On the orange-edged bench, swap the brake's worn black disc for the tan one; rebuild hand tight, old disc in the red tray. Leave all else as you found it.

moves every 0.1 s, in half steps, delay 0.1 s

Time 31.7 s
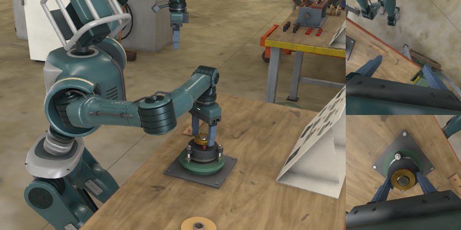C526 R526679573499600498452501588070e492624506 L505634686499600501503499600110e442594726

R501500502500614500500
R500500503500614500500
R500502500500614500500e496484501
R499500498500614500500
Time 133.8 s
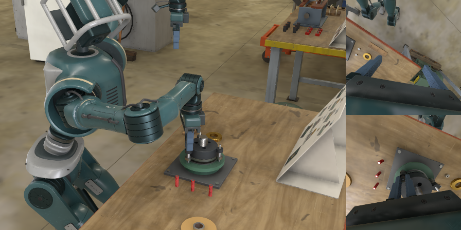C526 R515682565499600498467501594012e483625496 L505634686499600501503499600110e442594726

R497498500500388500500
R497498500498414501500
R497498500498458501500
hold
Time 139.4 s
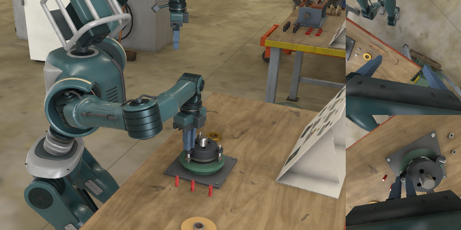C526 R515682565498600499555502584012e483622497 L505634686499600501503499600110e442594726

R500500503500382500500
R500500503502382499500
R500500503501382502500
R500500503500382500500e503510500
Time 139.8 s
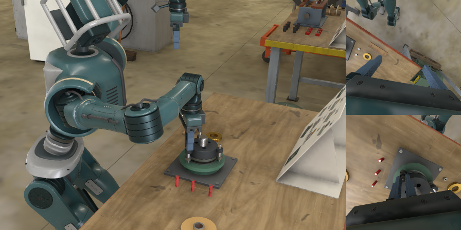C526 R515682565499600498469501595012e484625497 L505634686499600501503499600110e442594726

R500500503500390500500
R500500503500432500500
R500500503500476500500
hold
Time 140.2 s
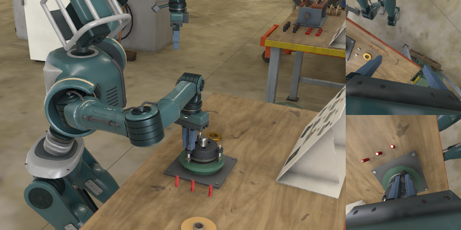C526 R515682565500600497419501558012e484627497 L505634686499600501503499600110e442594726

hold
R501500502502508499514
R501500502502518499512
R500500500500536500500
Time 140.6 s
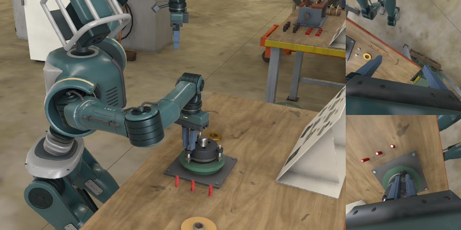C526 R515682565500600498420501560018e484627496 L505634686499600501503499600110e442594726

R499500498501558502500e497492500
R500500500500586500500
R500500500500608500500
R498500501500616500500e497484503
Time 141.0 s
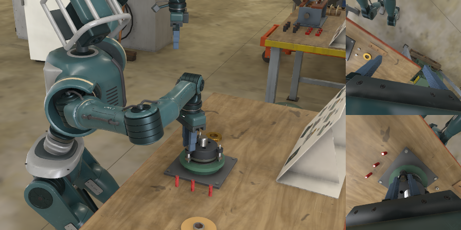C526 R515682565499600498472501596024e484625497 L505634686499600501503499600110e442594726

R497500500500616500500
R500498500500616500500
R502498499500618500500e497490500
R500500500500618500500
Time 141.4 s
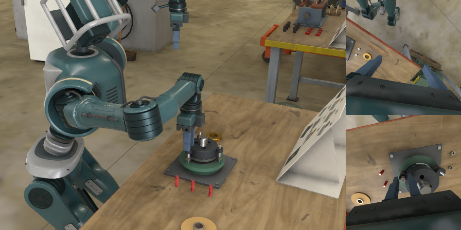C526 R515682565498600500547501588024e483623497 L505634686499600501503499600110e442594726

R500500500500618500500e496484501
R500500500500618500500
R500500500500618500500
R500500500500618500500e496484501
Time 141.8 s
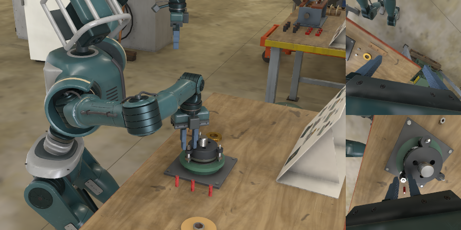C526 R515682565498600502600502507024e483620497 L505634686499600501503499600110e442594726

R499502498500618500500
R500500500500618500500
R500500500500618500500e495484504
R500500500500618500500
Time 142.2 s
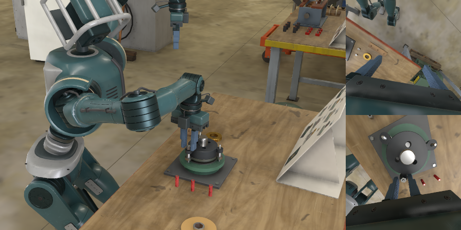C526 R515682565500600502575502434024e482617498 L505634686499600501503499600110e442594726

R500500500500618500500
R500500500500618500500e495480507
R501500502500618500500
R500500500500618500500
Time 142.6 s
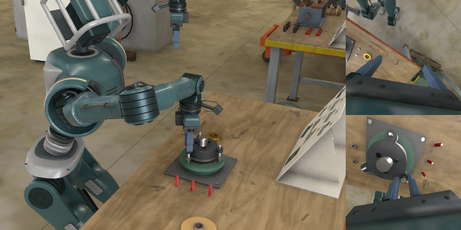C526 R515682565502600502495502400024e481614499 L505634686499600501503499600110e442594726

R500500500500616500500
R498500501498618501500e496476511
R498500501498610501500
R500500500500568500500
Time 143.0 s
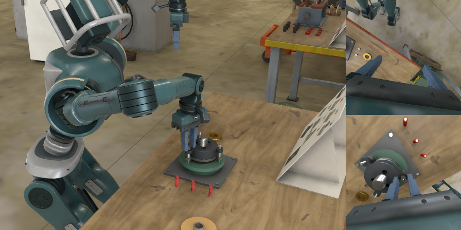C526 R514682565502600499414501449024e480608501 L505634686499600501503499600110e442594726

hold
R500500500500504500500
hold
hold
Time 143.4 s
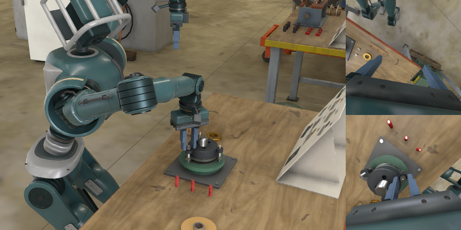C526 R514682565502600499409501458024e480608501 L505634686499600501503499600110e442594726

R499500498500492500476
R500500497500482500500
R502500499500462500500
R500500500500440500500
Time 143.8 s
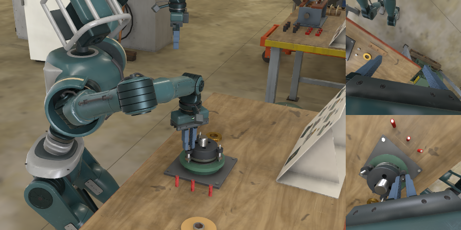C526 R514682565502600499417501445013e480609500 L505634686499600501503499600110e442594726

R500500500500414500500e503510497
R501500502500394500500
R500500503500384500500
R500500503500382500500
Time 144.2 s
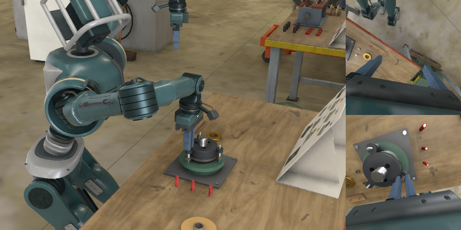C526 R515682564502600500466501406012e480611500 L505634686499600501503499600110e442594726

R500500503502382499500e503514495
R500500503502382499500
R500498503500382500500
R500498503500382500500e503512497
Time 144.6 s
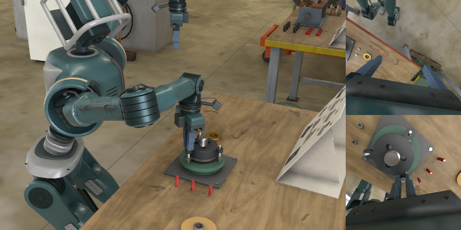C526 R515682564501600502552501415012e481615498 L505634686499600501503499600110e442594726

R500498503501382502500
R500498503501382502500
R500500503503382500500
R500500503503382500500e502514496
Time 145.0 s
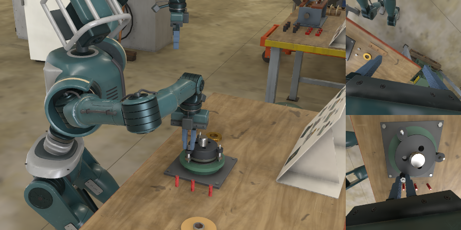C526 R515682565499600501599501488012e482619498 L505634686499600501503499600110e442594726

R500500503500382500500
R500500503500382500500
R500500503501382502500e503508500
R500500503501382502500
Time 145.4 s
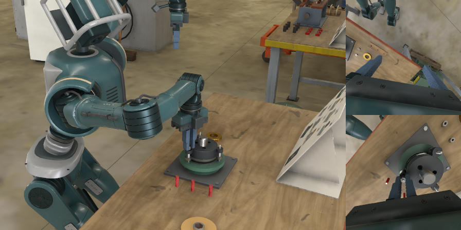C526 R515682565498600500572501570012e483622497 L505634686499600501503499600110e442594726

R500500503500382500500
R500500503500382500500
R500498503501382502500e502508499
R498498501501382502500
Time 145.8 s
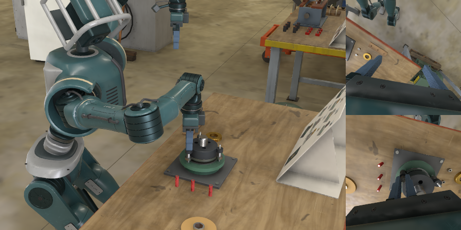C526 R515682565498600498490502600012e484625497 L505634686499600501503499600110e442594726

R498498501500382500500
R498498501500390500500e502506499
R498498501500432500500
R498498501500476500500
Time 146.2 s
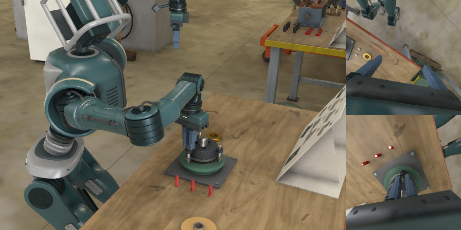C526 R515682565500600497419501558012e484626497 L505634686499600501503499600110e442594726

hold
hold
R498500501500508500514
R500500500500518500512
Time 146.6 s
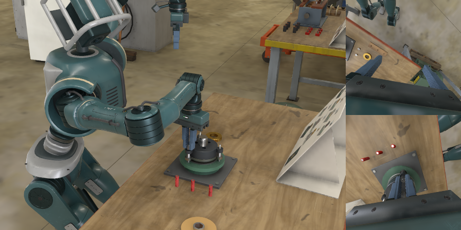C526 R515682565500600497418501557012e484626497 L505634686499600501503499600110e442594726

R500500500500536500500
R502500499500558500500
R500500500500584500500
R500498500500606500500e497488500
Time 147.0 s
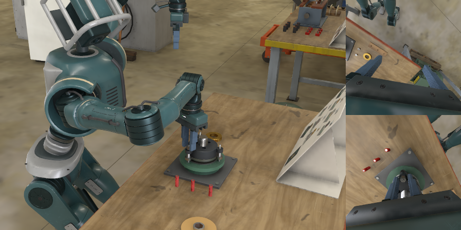C526 R515682565499600498451501587024e484626497 L505634686499600501503499600110e442594726

R500500500500616500500
R500500500500618500500
R500500500500618500500e496486501
R500500500500618500500
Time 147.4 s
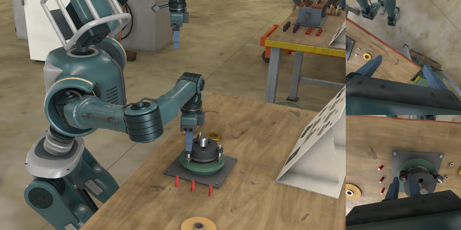C526 R515682565497600499526501597024e484624497 L505634686499600501503499600110e442594726

R500500500500618500500
R500500500500618500500e496484501
R500500500500618500500
R498498501500618500500
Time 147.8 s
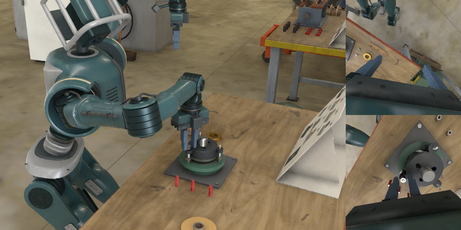C526 R515682565498600502596502529024e483620497 L505634686499600501503499600110e442594726

R498500501500618500500e496484501
R499500498499618498500
R500500500499618498500
R500500500500618500500e495484504
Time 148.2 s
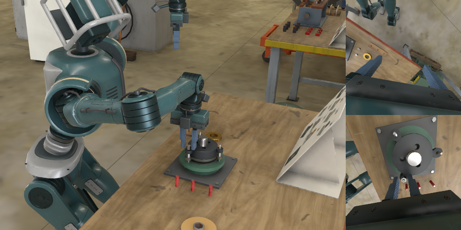C526 R515682565500600502588501453024e482618498 L505634686499600501503499600110e442594726

R500500500500618500500
R500500500500618500500
R500500500500616500500e495482504
R503498500500616500500
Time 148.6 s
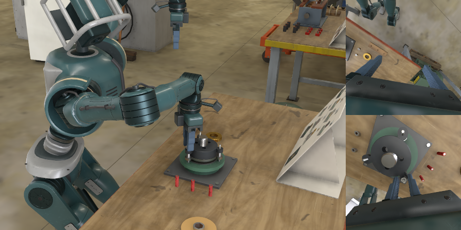C526 R515682565501600502518501402024e481615499 L505634686499600501503499600110e442594726

R503498500500618500500
R500500500500618500500e495480507
R500500500500618500500
R500500500500610500500
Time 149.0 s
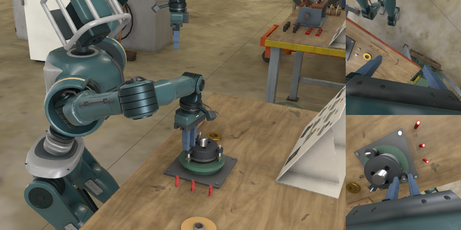C526 R515682565502600500435501424024e480610500 L505634686499600501503499600110e442594726

R500500500500568500500
hold
R500500500500504500500
hold
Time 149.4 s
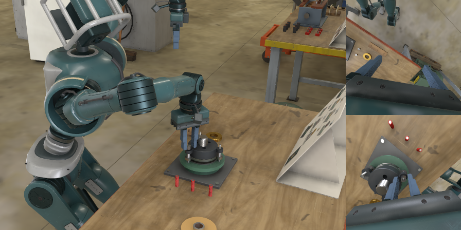C526 R515682565502600499409501458024e480608501 L505634686499600501503499600110e442594726

hold
R500500500500492500476
R499500498500482500500
R499500498500464500500e499502498
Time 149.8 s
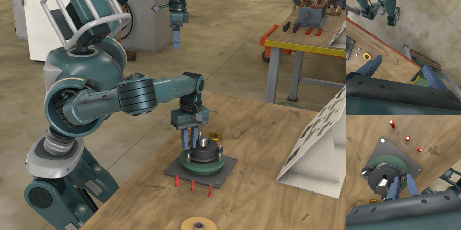C526 R514682565502600499412501452013e480609500 L505634686499600501503499600110e442594726

R502500499500442500500
R502500499500416500500
R502500499500394500500
R502500499500384500500e505514496
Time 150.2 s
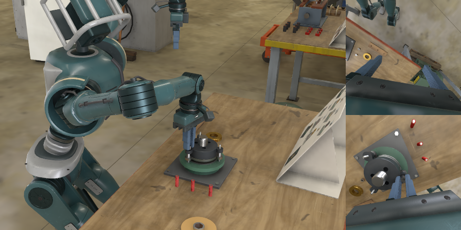C526 R515682564502600500456501410012e481612499 L505634686499600501503499600110e442594726

R502500499500382500500
R503500500500382500500
R503500500502382499500e505518496
R501502502502382499500
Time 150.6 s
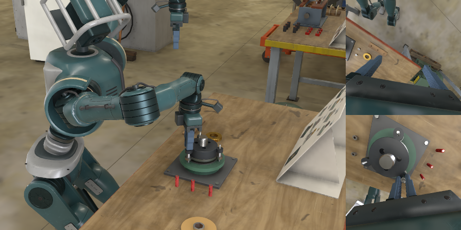C526 R515682564501600502542501409012e481615498 L505634686499600501503499600110e442594726

R501502502502382499500
R500502500502382499500e500514494
R500500500500382500500
R500500503500382500500
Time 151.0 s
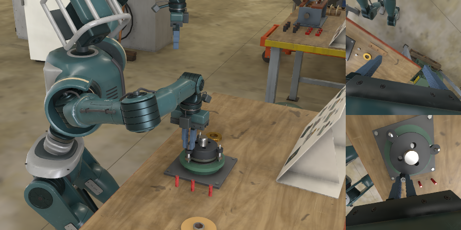C526 R515682565500600502594501466012e482618497 L505634686499600501503499600110e442594726

R500500503500382500500e504512499
R500500503500382500500
R500500503501382502500
R500500503501382502500e503508500
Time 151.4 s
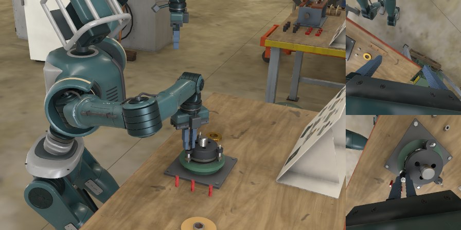C526 R515681565498600500579501561012e483622497 L505634686499600501503499600110e442594726

R500500503500382500500
R500500503500382500500
R498500501501382502500
R498500501501382502500e500508497
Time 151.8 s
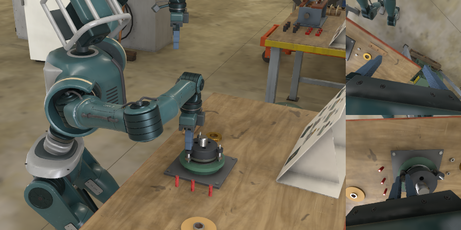C526 R515681565498600499512502599012e483624497 L505634686499600501503499600110e442594726

R498500501500382500500
R498500501500382500500
R498502501501390502500
R500502500500432500500
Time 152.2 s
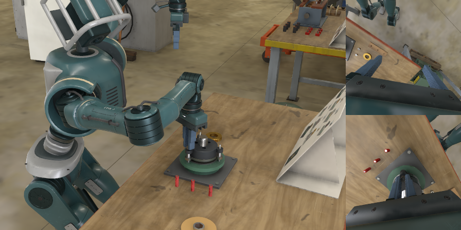C526 R515681565500600498431501572012e484626496 L505634686499600501503499600110e442594726

R500502500500476500500
hold
hold
R500500500500504500515e498492501
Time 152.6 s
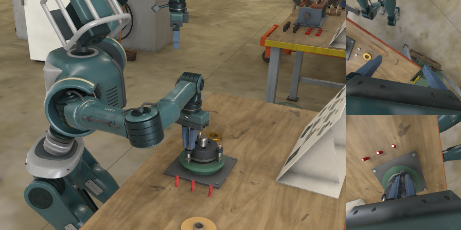C526 R514681565500600498418501557012e484628496 L505634686499600501503499600110e442594726

R500500500500510500512
R500498500500520500500
R498498501500534500500
R498500501500568500500
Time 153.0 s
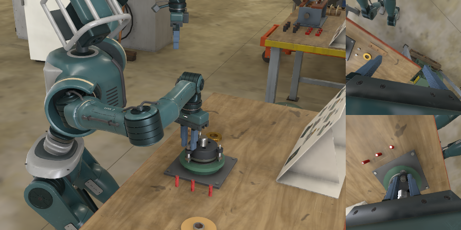C526 R514681565500600498427501569024e484626496 L505634686499600501503499600110e442594726

R500500500500600500500e497488500
R500500500500614500500
R500500500500618500500
R500500500500618500500e496488498
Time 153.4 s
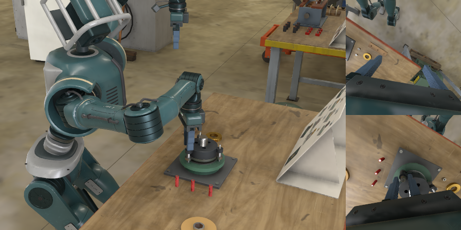C526 R514681565498600498501502600024e484624497 L505634686499600501503499600110e442594726

R502500499500618500500
R502500499500618500500
R500500500500618500500e496484501
R500500500500618500500
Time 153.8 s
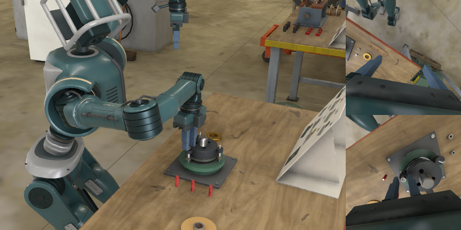C526 R515681565498600500571502570024e483623497 L505634686499600501503499600110e442594726

R501500502500616500500
R500500500502618499500e496488501
R500500500502618499500
R499500498500618500500e495482504
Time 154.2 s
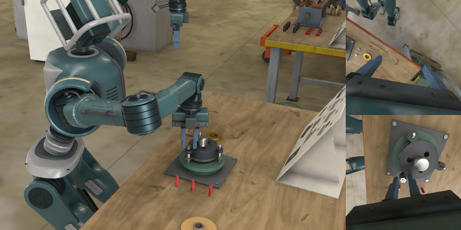C526 R515681565499600502599501488024e482619497 L505634686499600501503499600110e442594726

R500500500500618500500
R500498500500618500500
R500500500500618500500e497484505
R500500500500616500500
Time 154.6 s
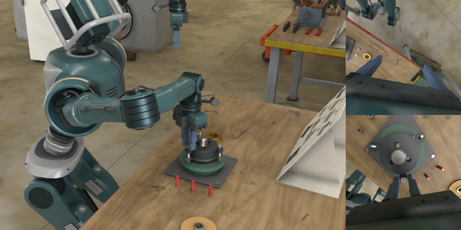C526 R515681565501600502553501415024e481616498 L505634686499600501503499600110e442594726

R500498500500608500500
R500500500500568500500e497486505
R500500500500524500500
hold
